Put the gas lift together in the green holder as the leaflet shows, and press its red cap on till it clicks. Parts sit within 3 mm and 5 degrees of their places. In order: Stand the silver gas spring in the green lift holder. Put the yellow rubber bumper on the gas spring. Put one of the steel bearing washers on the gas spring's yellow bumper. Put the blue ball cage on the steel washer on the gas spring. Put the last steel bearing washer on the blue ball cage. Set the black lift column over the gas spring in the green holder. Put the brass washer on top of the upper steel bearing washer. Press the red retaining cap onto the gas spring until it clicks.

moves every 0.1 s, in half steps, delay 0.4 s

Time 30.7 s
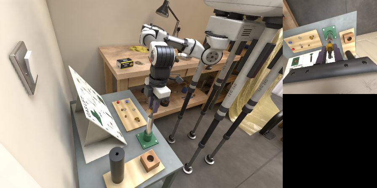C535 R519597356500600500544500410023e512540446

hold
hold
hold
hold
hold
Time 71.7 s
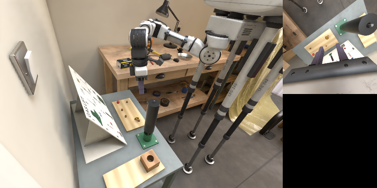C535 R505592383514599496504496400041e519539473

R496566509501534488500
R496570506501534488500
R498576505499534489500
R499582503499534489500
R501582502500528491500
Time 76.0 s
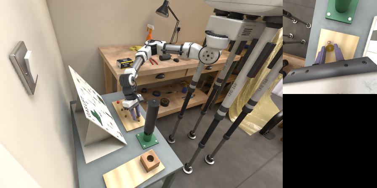C535 R504640386529593479440500420027e522567480

R501424497501466511500
R501428497501464511500
R502432495504464512500
R503436492502466513500
R504438491501466511500
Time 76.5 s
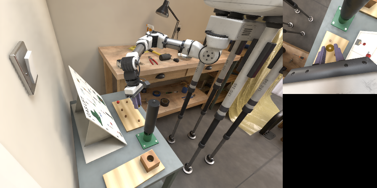C535 R504617386524596485460496408027e521554479

R503438492501466511500
R504438489502466513500
R505438484502466513500
R507438479502466513500
R509436473501466511500
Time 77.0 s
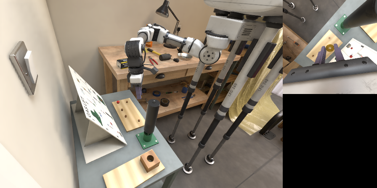C535 R505599384517598493492495400027e520543475

R516434465501466511500
R522436455501466511500
R528446436501470511500
R536460424500476509500
R536480421501486506500
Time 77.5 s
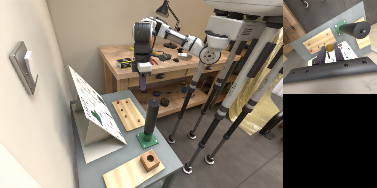C535 R507582379508600499524497403027e519533469

R532498430
R524514450
R514522470
R507516487
hold
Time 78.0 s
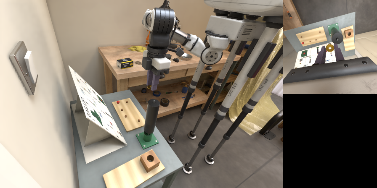C535 R515571361500600501544501410027e516525452

hold
hold
hold
hold
hold
R503508501
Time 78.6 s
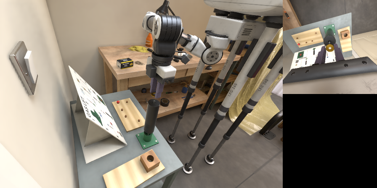C535 R518575355500600500544500410027e515526445

R504518503
R504522503
R504522503
R503522501
R501522502
R500522500
R500520500
R500512500
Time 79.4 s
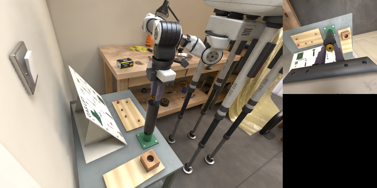C535 R519579356500600500544500410027e515528446

hold
hold
R500504500
R500508500500498500515
R500508500500498500509
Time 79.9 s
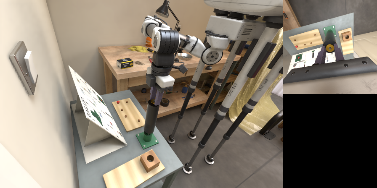C535 R519584356500600500544500410027e514530446

hold
R500500500
hold
hold
hold
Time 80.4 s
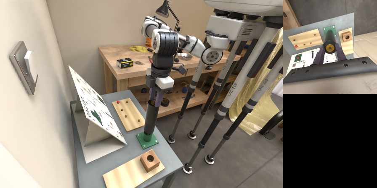C535 R519585356500600500545500411042e514531446

hold
R497470504
R489444514500500500497
R470452542500502500507
R450478570
R438498585
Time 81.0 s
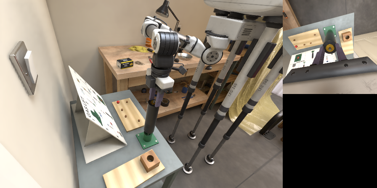C535 R519583356500600500545500411036e514530446

R437506588
R439512587
R436516586e522514570
R435522584e522518565
R437528583e522522561
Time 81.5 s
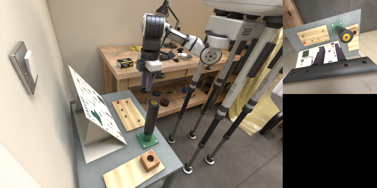C535 R508577371500600500544500410033e517529458

R440536582e521526555
R441546579e520530548
R446554574
R450564570
R455574561
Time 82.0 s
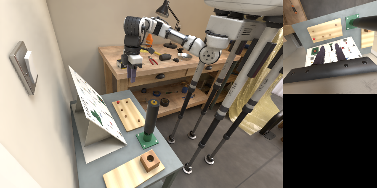C535 R491583394500600500544500410033e522534477

R460584554
R469592545
R474598538
R480602526
R487602518
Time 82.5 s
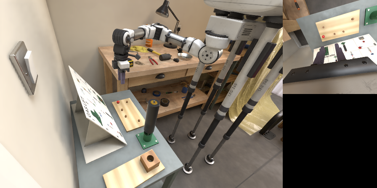C535 R477602414500600500544500410033e527546489

R492592511
R496580506
R499562503
R499546503
R500524500
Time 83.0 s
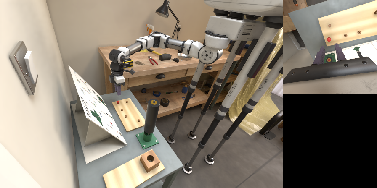C535 R472626420500600500544500410033e528557491

hold
hold
hold
hold
hold
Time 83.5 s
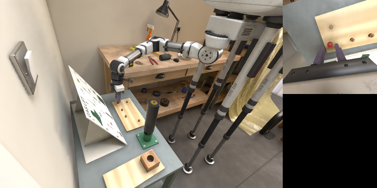C535 R472639421500600500544500410033e528564490

hold
R500512500
R500522500
R500526500
R500522500
R500512500
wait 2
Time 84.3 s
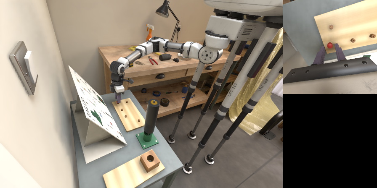C535 R472641421500600500544500410033e528565490

R500500500500500500467
hold
hold
hold
hold
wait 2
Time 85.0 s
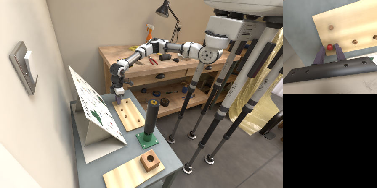C535 R472644421500600500544500410033e528567489

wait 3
R500474500
R499444498e500476504
R501418497e501468506
R504408496
R505400493
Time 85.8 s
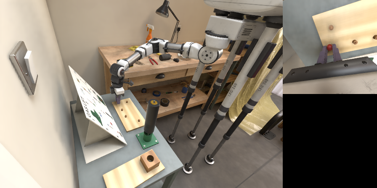C535 R472643421500600500544500410018e528567489

R510398488
R513398482
R517402476
R524406468
R529410461
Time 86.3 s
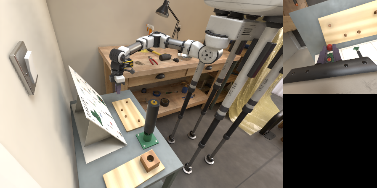C535 R473617419500600500544500410018e528554491

R534414452
R537420445
R541430439
R545438435
R551446427
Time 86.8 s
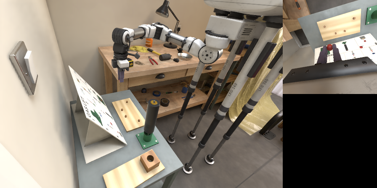C535 R479594412500600500544500410018e527543488

R553452424
R555462423
R556470420
R559480417
R559484417
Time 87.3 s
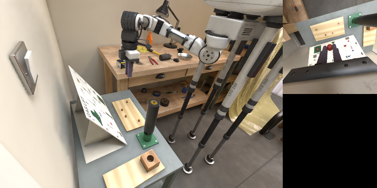C535 R492576392500600501544501410018e523531476

R560490418
R558494419
R553500427
R545506437
R530516458
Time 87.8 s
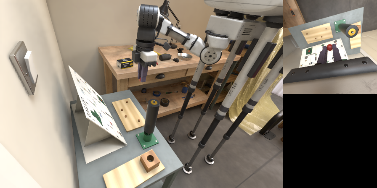C535 R506570372500600501544501410018e519526462

R517520476
R508514489
hold
hold
hold
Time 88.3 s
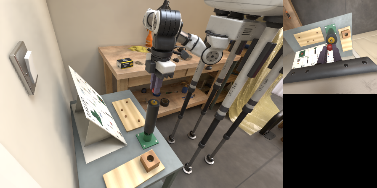C535 R518572356500600501544501410018e516524446

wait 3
R500510500
R500520500
R502524499
R502522499
R500522500
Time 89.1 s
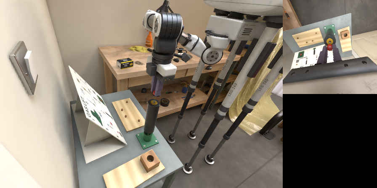C535 R518573356500600500544500410018e516525445

R498522501
R498520501
R500518500
hold
R500504500
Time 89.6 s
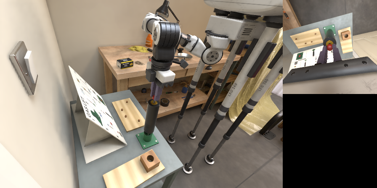C535 R518580356500600500544500410018e515527445

hold
hold
R500506500
R500512500
R500516500
R500518500
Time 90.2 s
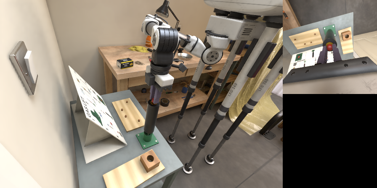C535 R518583356500600500544500410018e514529446

hold
hold
hold
R500508500
R500504500
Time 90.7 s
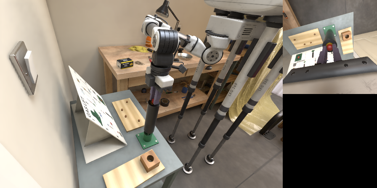C535 R518584356500600500544500410018e514529446

R500500500
R500496500
hold
hold
hold
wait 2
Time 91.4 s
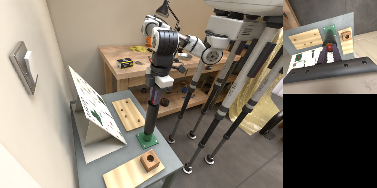C535 R518584355500600500544500410018e514529446

R500498500
R500498500500498500526
R500500500
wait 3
R500500500
R500494500499500498516
R500470500
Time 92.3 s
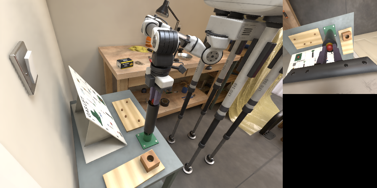C535 R518584355500600501545501411027e514529445

R503440501
R517420507
R533418517
R552440528e520458521
R561466532e517468525
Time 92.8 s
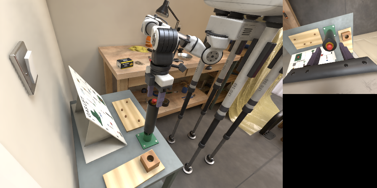C535 R518581355501600500545500411060e514529446

R555486528e511484521
R541496520500500500500
R522500509
R506500504
hold
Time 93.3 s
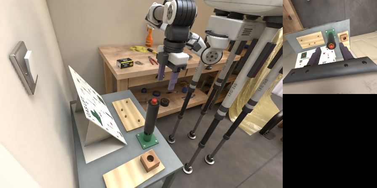C535 R528564361500600500545500411060e519519450

hold
hold
hold
hold
hold
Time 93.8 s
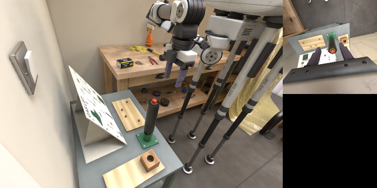C535 R534564363500600500545500411060e519518452

hold
hold
hold
hold
hold
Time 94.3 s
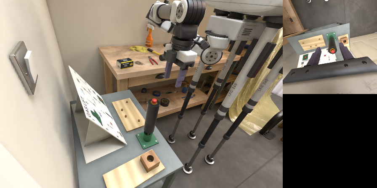C535 R534564363500600500545500411060e519518452

done
